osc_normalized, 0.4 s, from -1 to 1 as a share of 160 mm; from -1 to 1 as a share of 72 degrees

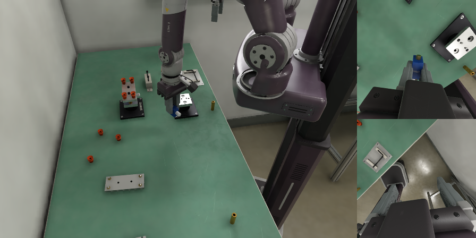R 322 -434 1066, 0 0 -100, 0 -100 0, 94. L 343 127 927, 0 1 -100, -49 -87 -1, 21. Base. Camera 74 807 1554, 25 -69 -68, -94 -34 -1

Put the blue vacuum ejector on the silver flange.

[0.000, 0.000, 0.000, 0.000, 0.000, 0.000, -1.00, 0.002, -0.204, 0.014, 0.003, 0.000, 0.212, 0.97, 0.000, 0.000, 0.000]
